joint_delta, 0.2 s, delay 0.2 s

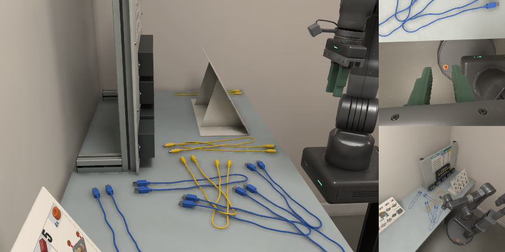R joints -62 -5 96 -4 87 59, 260 212 320, 8 1 -100, 5 -100 -1, 26. Torso joints 437. Base. Camera 713 1087 613, -9 -91 -40, -100 9 2

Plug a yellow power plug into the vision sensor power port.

R711528563479362282500 B500500500
